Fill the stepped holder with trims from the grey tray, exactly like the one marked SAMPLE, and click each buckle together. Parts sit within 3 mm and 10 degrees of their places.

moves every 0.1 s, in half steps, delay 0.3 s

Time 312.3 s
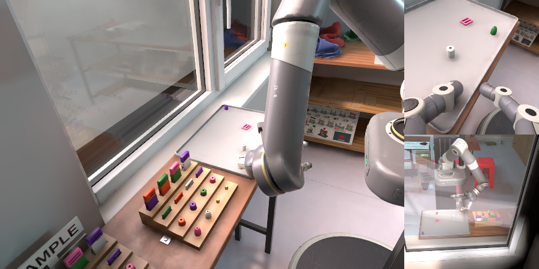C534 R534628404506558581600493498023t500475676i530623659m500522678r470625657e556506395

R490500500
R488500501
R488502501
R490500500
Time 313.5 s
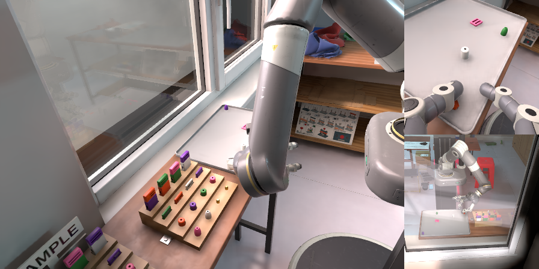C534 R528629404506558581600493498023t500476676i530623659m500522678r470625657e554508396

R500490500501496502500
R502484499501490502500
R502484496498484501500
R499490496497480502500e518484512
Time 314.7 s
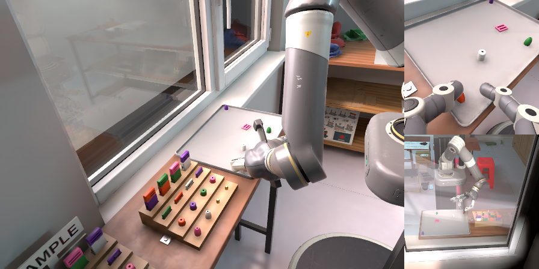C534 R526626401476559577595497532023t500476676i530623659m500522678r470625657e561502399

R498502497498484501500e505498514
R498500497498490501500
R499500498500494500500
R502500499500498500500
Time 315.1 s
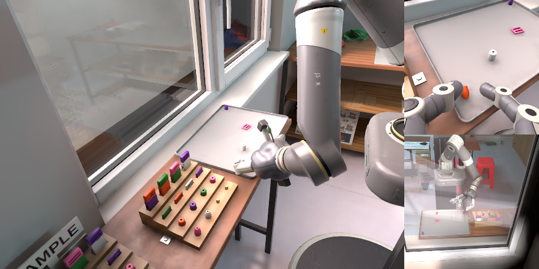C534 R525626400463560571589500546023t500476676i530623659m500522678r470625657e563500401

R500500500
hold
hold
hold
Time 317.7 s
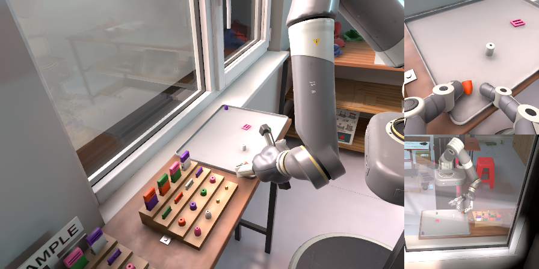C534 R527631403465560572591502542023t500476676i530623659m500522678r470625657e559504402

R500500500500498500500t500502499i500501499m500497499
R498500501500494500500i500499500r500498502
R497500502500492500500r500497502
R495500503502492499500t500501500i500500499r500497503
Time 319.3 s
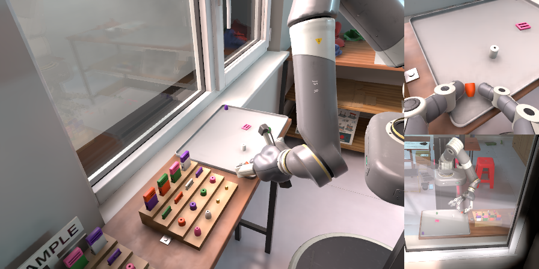C534 R526631403462560570588501547019t500478676i530624657m500520678r470622659e559504403

Rt500505500m500495500
Rm500495500
Rt500505500m500495500
Rt500505500m500495500
Rt500502499i500499500m500497499
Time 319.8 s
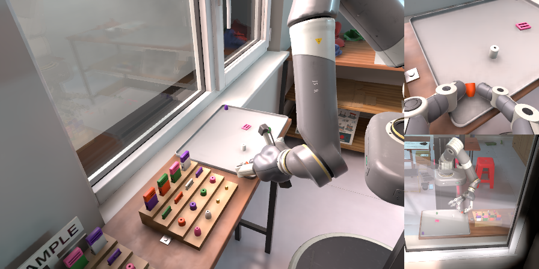C534 R526631403462560570588501547011t500481676i530624657m500516678r470621661e559504403

Ri500497503m500497498r500502498
Ri500495504r500500499
Ri500494505
Ri500497503r500501499
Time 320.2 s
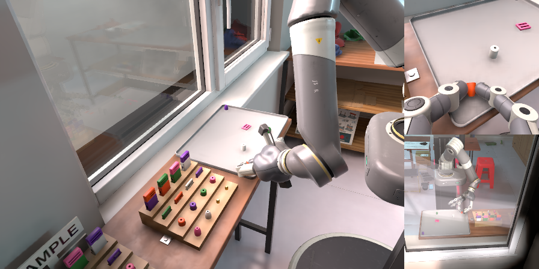C534 R526631403462560570588501547010t500482676i530623658m500515679r470620661e559504403

hold
hold
R500498500
R500496500m500498499
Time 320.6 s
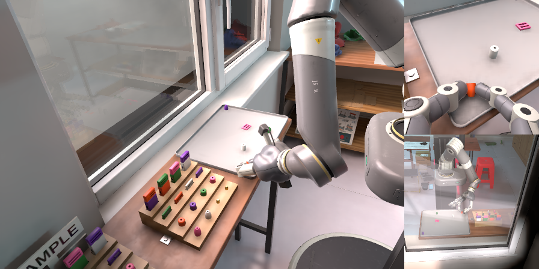C534 R526631403462560570588501547010t500482676i530616664m500515678r470616664e559504403

R500496500
R500496500m500499500
Ri500502498
hold
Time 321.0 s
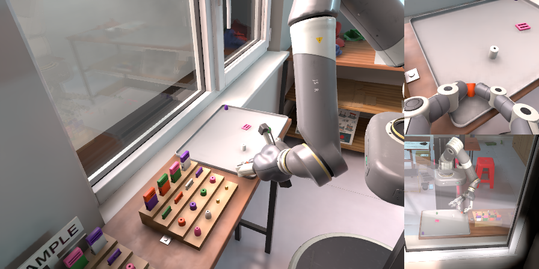C534 R526631403462560570588501547009t500482676i530618663m500514677r470616664e560503403

hold
Rt500501500i500505496
Rt500498500i500505496m500502500
Rt500496500i500509492m500505500r500508493
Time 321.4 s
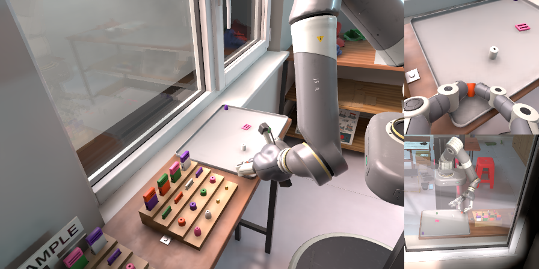C534 R526631403462560570588501547008t500483675i530616664m500514678r470616664e560503403

Rt500495500i500505495m500506500
Ri500504496r500509492
Ri500504496r500505496
R498500501502500503500i500503497r500505496
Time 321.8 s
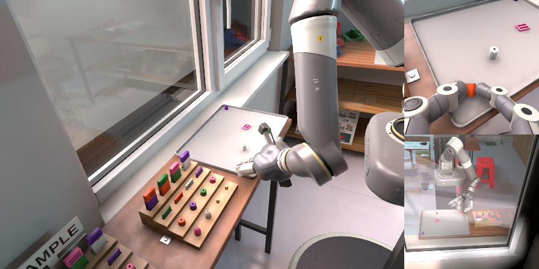C534 R526631403462560570588501547015t500480675i530622660m500518678r470619662e560503403

R498502504506500508500
R496504505509498509500i500503497r500501499
R496504505507498507500i500503497r500501499
R500504503505500504500i500503497
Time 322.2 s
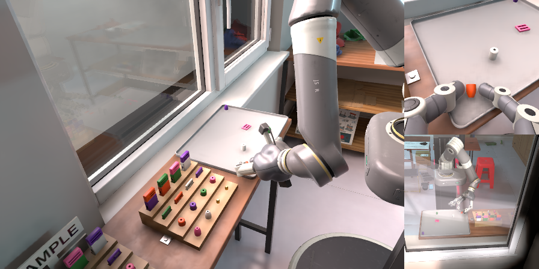C534 R526631403460557572588502547019t500478675i530620661m500520678r470624658e559504401

R501502502502500503500i500503497r500502498
R501502502i500506495
R500504500
hold
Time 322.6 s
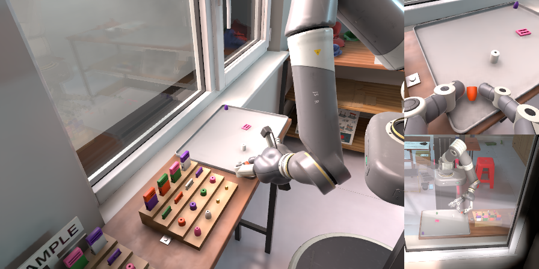C534 R525631404457553573588504548019t500478675i530618663m500520678r470623659e556506398

R500502500
hold
hold
Rm500500501
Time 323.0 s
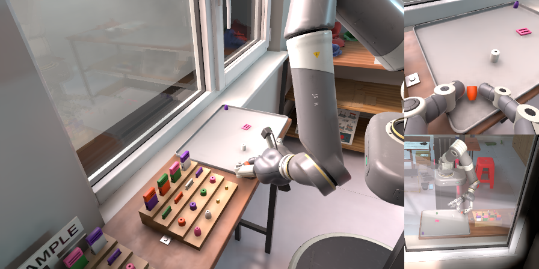C534 R525632404457553573588504548019t500478675i530624658m500520678r470623659e555507398

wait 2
R500502500500500497500
R500502500502500496500t500503500m500496500r500502498
Rt500504500m500495500
Rm500494500
Rt500505500m500494500
Rt500502500m500498500
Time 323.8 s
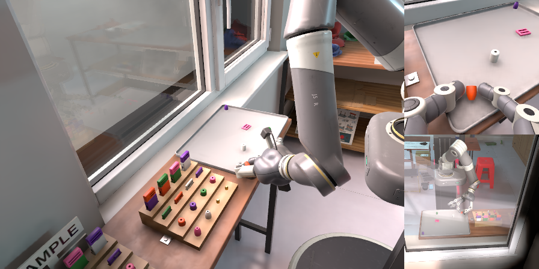C534 R525632404458552574587502548017t500478676i530624657m500518678r470622659e555507397

Rt500502499i500499501m500497498r500501499
Ri500497502r500499500
Rt500503499i500497503m500496498
Rm500496499
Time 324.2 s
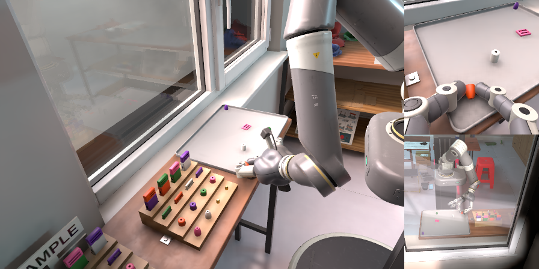C534 R525632404458552574587502549012t500480676i530624657m500515679r470622660e555507397

R501500502i500496503r500503497
R501498502i500498502
hold
R498496501i500498501r500505496
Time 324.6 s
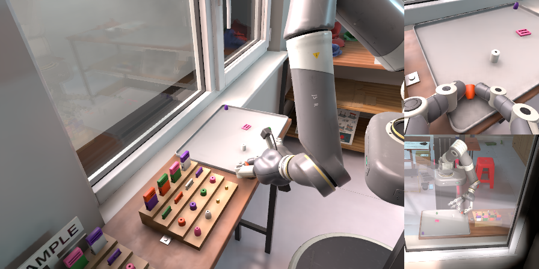C534 R525632404458552574587502548011t500480676i530622660m500514678r470616664e555507397

Ri500500499
R500496500
R502496499
R502496499
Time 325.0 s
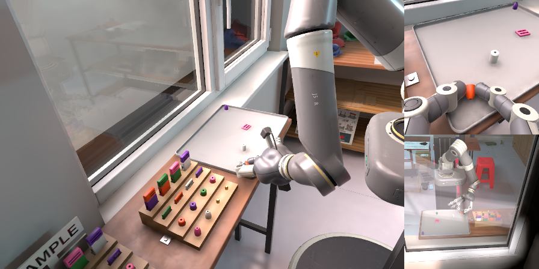C534 R525631404458553574588502548011t500480676i530618663m500515678r470616664e556506398

R500498500
hold
hold
R498498501496502498500
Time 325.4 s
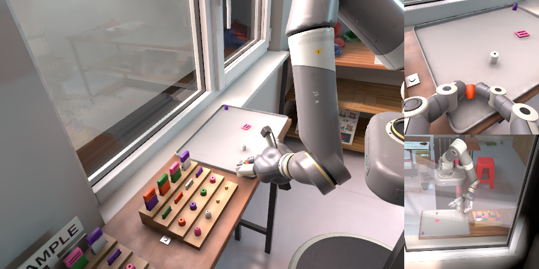C534 R525631404458553574588502548011t500480676i530615665m500515678r470618663e556506398

R498494501492504496500
R498490501488504494500e528480532
R498490501485506493500e535478539
R498490504481508491500
R498490504479508491500
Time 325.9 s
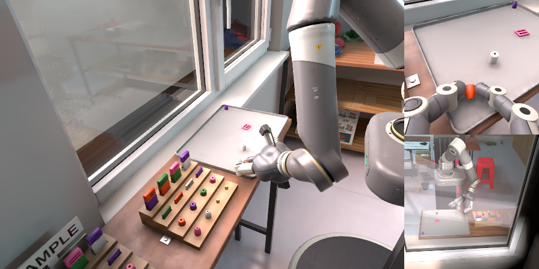C534 R525630404461558572589502546011t500480676i530615665m500515678r470618663e560503402

R499492506476508490500
R497494507473510490500
R496494505470510489500
R497492507470510489500e555486549
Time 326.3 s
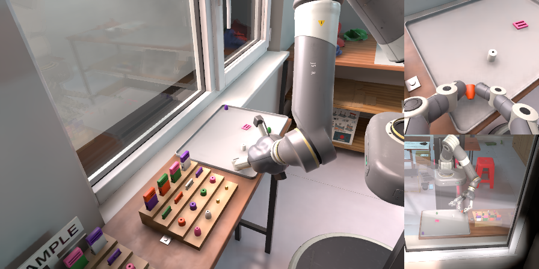C534 R525628405469569565591503541011t500480676i530615665m500515678r470618663e571497410

R497492507470510489500e551494550
R496494508470510489500e545498546
R497496507471512491500e540504545
R497496507471512491500e535510549
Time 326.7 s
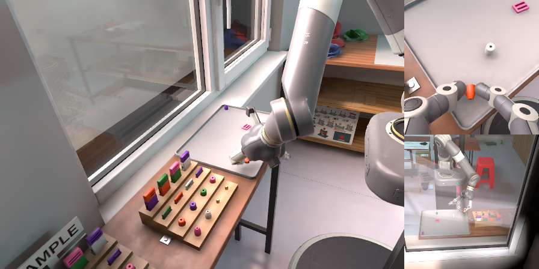C534 R525627406480584551594503533011t500480676i530615665m500514678r470618663e583494420

R500500500507496503500t500504501i500510491m500497501r500506494e491498487
hold
Rt500504501m500497501
Rt500505500m500497500
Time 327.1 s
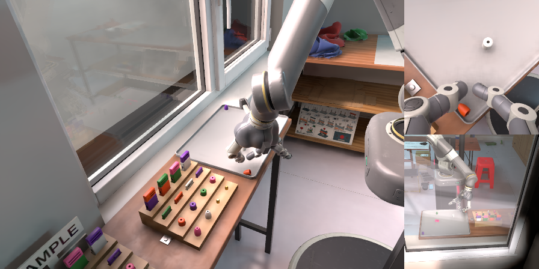C534 R524626407486591539596503527004t500483675i530615665m500511677r470619662e587494425

Rm500499500
Rt500503499i500504496m500496499r500504496
R500500497502504499500i500503497r500503497
R500498497504510499500t500502499i500503498r500502498
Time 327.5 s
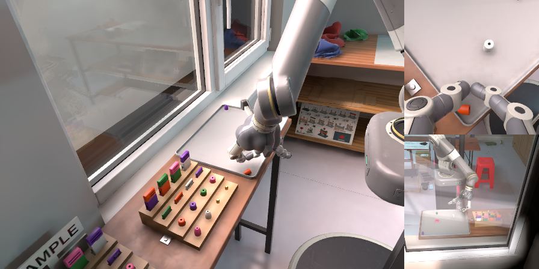C534 R524626407484589542596503529000t500487676i530619662m500508679r470619662e586493423

R498498494504516499500i500503497
R498498494506522498500i500503497r500503497
R498498494508526497500i500501499
R497496492510528497500i500498502
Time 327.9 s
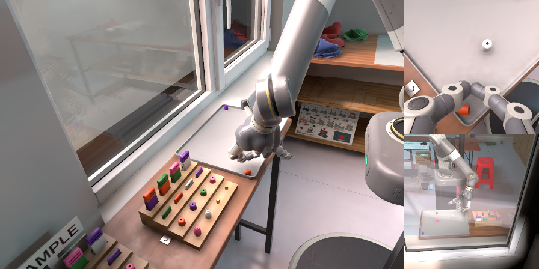C534 R524626406487589545597502524000t500487676i530619662m500508679r470617663e583494421

R496496491510530497500r500505496
R496498491510530497500e459518478
R497498492510530497500i500500499e459520480
R497496492510530497500i500502498
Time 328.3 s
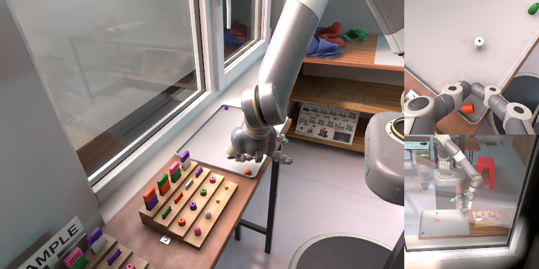C534 R524625404498586551600500503000t500487676i530620661m500508679r470615665e575495415

R496496491509530496500i500501499
R497498492509530496500i500499501
R497498492510530497500
R497498492510530497500
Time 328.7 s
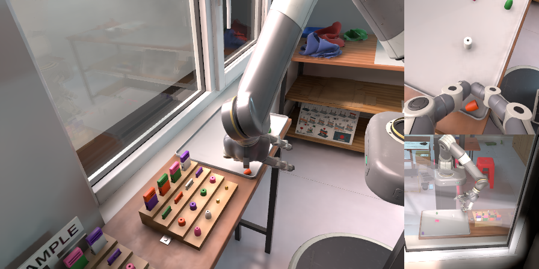C534 R523624403513582556598499480000t500487676i530619661m500508679r470619662e567499410

R497498492509528499500
R497498495508524497500
R498498497506518498500e483516493
R500500497504514499500
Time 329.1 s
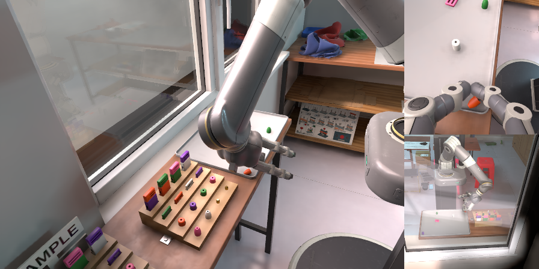C534 R523624401528577557590499457000t500487676i530618663m500508679r470619662e561503404

R502500499504510499500
hold
R500500500500500500500
hold
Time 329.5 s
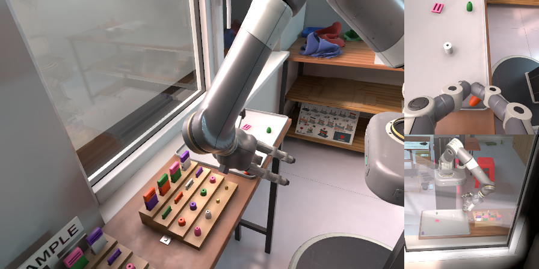C534 R523623400537574556584500445000t500487676i530618663m500508679r470619662e558505403

hold
Rt500498501m500501500
Rt500480507i500502498m500521506r500503497
Rt500457509i500505496m500553507r500504496
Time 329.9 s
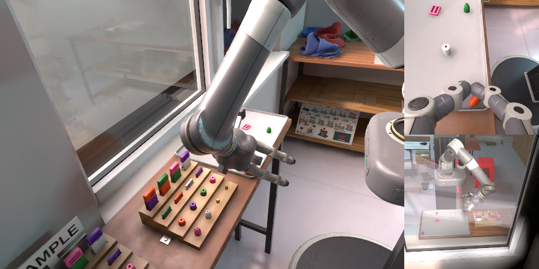C534 R523623400537574556584500445000t500487676i530618663m500508679r470619662e558505403

Rt500431501i500506495m500564503r500505496
Rt500442497i500506495m500562494
Rt500460493i500503497m500540491
Rt500478493r500505496
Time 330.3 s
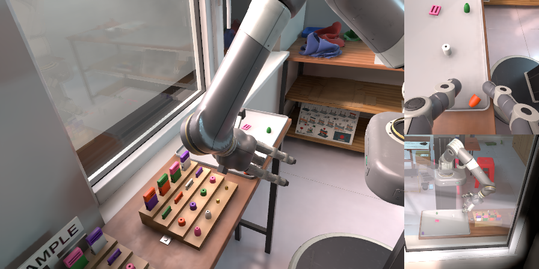C534 R523623400537574556584500445075t500453685i530622660m500551687r470619662e558505403

Rt500486494m500508497
Rt500490496r500502498
Rt500503498m500492500
Rt500510499m500488500
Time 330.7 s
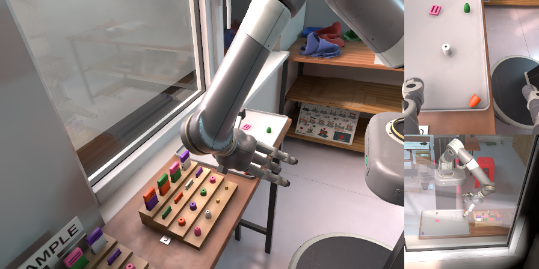C534 R523623400537574556584500445152t500412678i530624657m500590678r470624658e558505403

R498502501m500489500
Rt500510499m500489499
Rt500508500m500489500
Rt500508500m500490500
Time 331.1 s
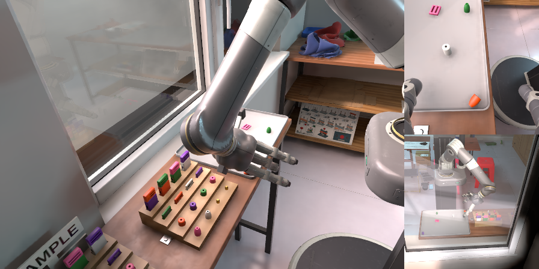C534 R523624400537574556584500445137t500418676i530625657m500579678r470624657e558506403

Rt500507500m500495500
Rt500507500m500497500
Rt500496500i500498502m500497500r500498502
Rt500498499i500500501m500499500r500500499
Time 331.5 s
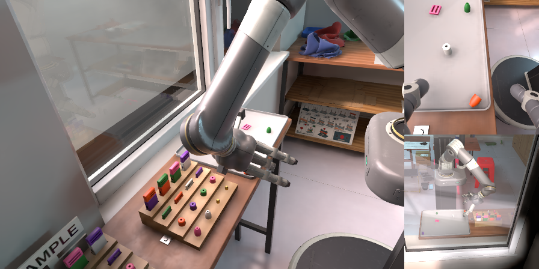C534 R523624400537574556584500445118t500427676i530625657m500568678r470624657e558506403

Rt500502499
Rt500503499i500499501m500498500r500499500
Rt500504500i500499500m500497500r500502499
R501502502t500511500i500501499m500488500
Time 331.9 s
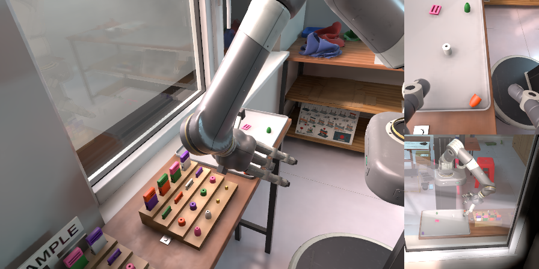C534 R523624400537574556584500445116t500427676i530625657m500566678r470623658e558506403

R501504502t500512500m500488500
R500506500m500488500
R500506500t500507500m500488497
R500506500t500506500m500488493
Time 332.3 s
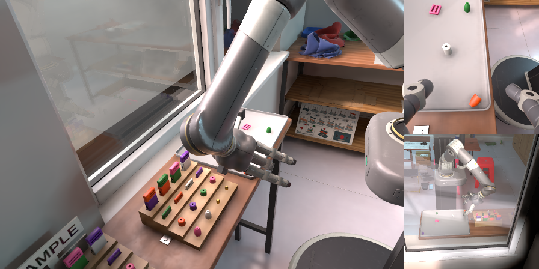C534 R523624400537574556584500445097t500436676i530621660m500557678r470625656e557506403

R500508500t500507500m500488488
R500508500t500508500m500487485
R500506500t500509498m500489489
R502504499t500512491m500489494
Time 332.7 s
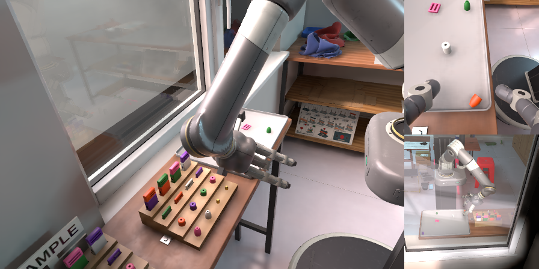C534 R523626400537574556584500445075t500443676i530622659m500541671r470625657e557507403

R502504499t500512487m500491498
Rt500513484m500494499
R500502500t500511489m500496500
Rt500508494m500498500
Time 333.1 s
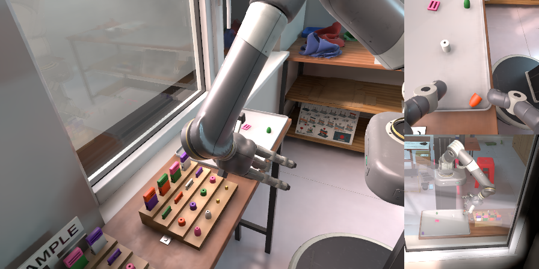C534 R523627400537574556584500445048t500457669i530622659m500528661r470625657e556507403

Rt500506498
Rt500505500
Rt500505501
R500500500i500503497
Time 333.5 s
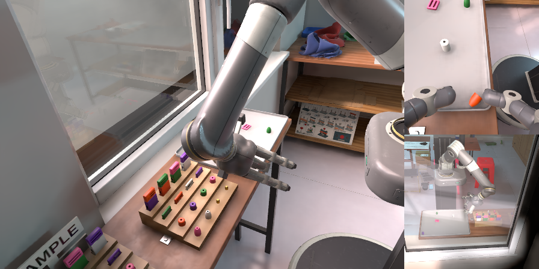C534 R523627400537574556584500445033t500468657i530622659m500524660r470625657e556508403

R498504497t500503500
R495506493
R494506492
R496506491
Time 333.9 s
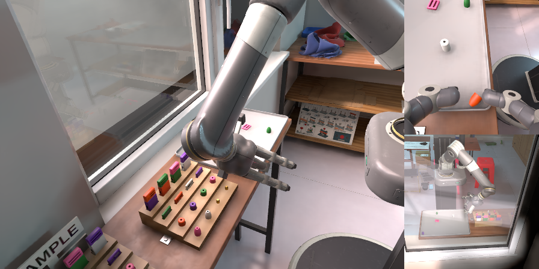C534 R523628400537574556584500445028t500473658i530622659m500524660r470625657e555508403

R497506492
R498508497
R499510498
R499510498
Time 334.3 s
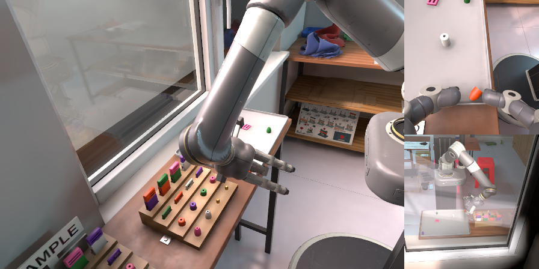C534 R522629398537574556584500445027t500474658i530622659m500524660r470625657e554509401

R498510501
R498508504
R497504507
R496502508
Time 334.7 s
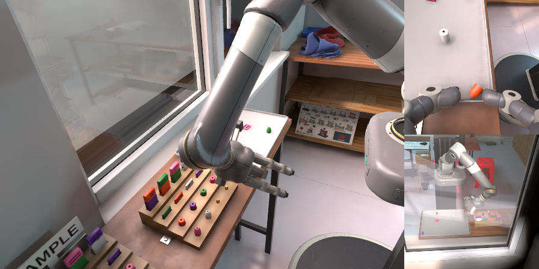C534 R521632398537574556584500445027t500474658i530622659m500524660r470625657e552511401

R497502510500498500500
R497502510e499504513
R497500510500496500500
R495500511500496500500
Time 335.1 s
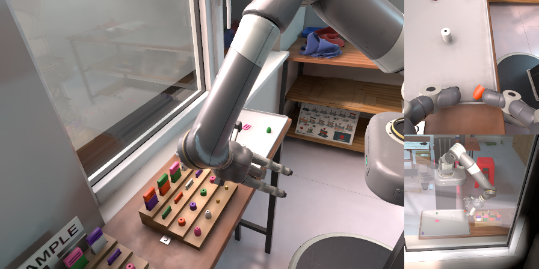C534 R520632400537574557584500446027t500474658i530622659m500524660r470625657e552511402

R495500511498496501500
R495500511498496501500
R495500511500496500500
R494500509500496500500
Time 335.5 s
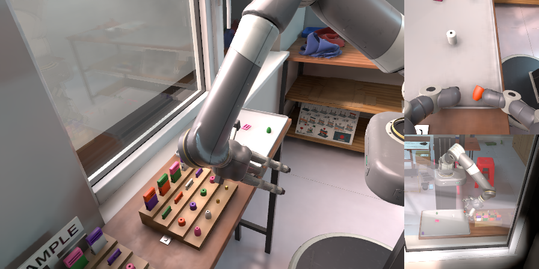C534 R520632402535574557585500448027t500474658i530622659m500524660r470625657e552512404

R494502509500496500500
R495502511500496500500
R494502509500496500500
R495502506500496500500
